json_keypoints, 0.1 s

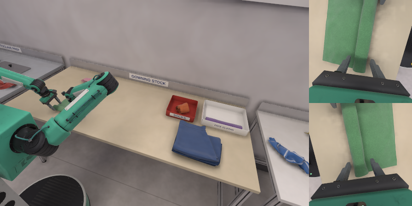R 511 -58 43, 20 22 -95, 98 -2 20, 61. L 509 122 43, 20 -23 -95, -98 3 -21, 61. Base. Camera -243 -822 901, 76 17 -62, 27 -96 7
{"right": {"points": [486.7, -84.3, 157.2, 471.0, -57.0, 34.5, 550.7, -58.9, 50.9]}, "left": {"points": [485.5, 149.2, 157.2, 469.7, 123.2, 34.3, 549.0, 120.8, 51.4]}, "base": [0.0, 0.0, 0.000]}

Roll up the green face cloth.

{"right": {"points": [486.2, -83.7, 141.3, 472.2, -56.4, 18.9, 548.9, -58.4, 34.7]}, "left": {"points": [485.0, 149.8, 141.3, 470.9, 123.7, 18.6, 547.2, 121.4, 35.2]}}
